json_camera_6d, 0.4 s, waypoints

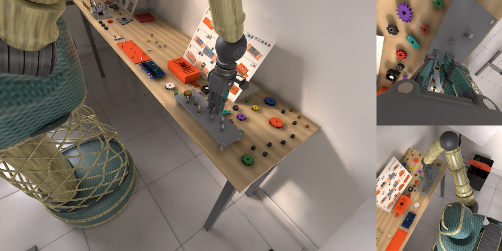R 103 -71 701, -7 66 75, -66 53 -53, 14. Base. Camera 568, 7 -65 -75
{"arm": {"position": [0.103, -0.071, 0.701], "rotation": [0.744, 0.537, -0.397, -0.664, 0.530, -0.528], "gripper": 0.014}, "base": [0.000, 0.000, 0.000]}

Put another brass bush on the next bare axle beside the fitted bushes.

{"arm": {"position": [0.101, -0.056, 0.720], "rotation": [0.744, 0.537, -0.397, -0.664, 0.530, -0.528], "gripper": 0.000}, "base": [0.000, 0.000, 0.000]}
